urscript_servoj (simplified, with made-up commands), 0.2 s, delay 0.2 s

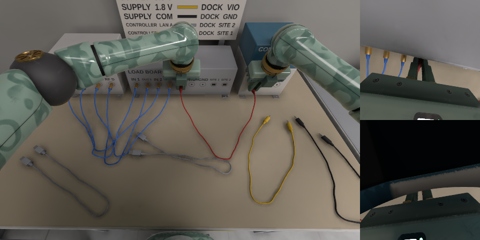R joints 69 41 -56 90 90 -107 72, 599 -265 64, 31 1 -95, 1 -100 0, 11. L joints 90 4 -88 67 95 -96 93, 606 -3 65, 31 1 -95, 0 -100 -1, 11. Torso joints 305. Base. Head 0 54. Camera 151 0 471, 60 0 -80, 0 -100 0
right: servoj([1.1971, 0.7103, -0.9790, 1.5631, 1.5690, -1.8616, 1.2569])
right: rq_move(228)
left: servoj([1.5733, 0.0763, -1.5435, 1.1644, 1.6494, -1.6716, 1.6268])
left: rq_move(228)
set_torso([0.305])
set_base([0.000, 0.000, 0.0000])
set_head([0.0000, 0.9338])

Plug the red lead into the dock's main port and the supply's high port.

right: servoj([1.2169, 0.6642, -0.9738, 1.4700, 1.5417, -1.8382, 1.1993])
right: rq_move(255)
left: servoj([1.5673, 0.0429, -1.5303, 1.0664, 1.6281, -1.6432, 1.5556])
left: rq_move(255)
set_base([0.000, 0.000, -0.0006])
set_head([0.0000, 0.9317])
